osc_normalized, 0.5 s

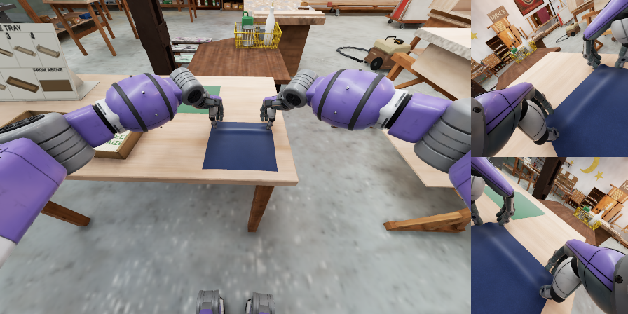R 664 -96 875, 2 5 -100, 97 26 3, 33, tips 15 23 125, 22 71 126, 4 70 125, -13 72 122. L 662 95 875, 2 -5 -100, -97 26 -3, 30, tips 15 -24 125, 21 -69 126, 4 -70 125, -12 -72 122. Base. Camera 172 3 1273, 62 3 -78, 4 -100 0

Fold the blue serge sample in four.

[0.040, 0.018, -0.147, 0.013, 0.016, 0.001, 0.21, 0.000, 0.000, 0.000, 0.000, 0.000, 0.000, 0.000, 0.000, 0.000, 0.000, 0.000, 0.000, 0.045, -0.017, -0.143, -0.001, 0.017, 0.002, 0.20, 0.000, 0.000, 0.000, 0.000, 0.000, 0.000, 0.000, 0.000, 0.000, 0.000, 0.000, 0.000, 0.000, 0.000, 0.000]
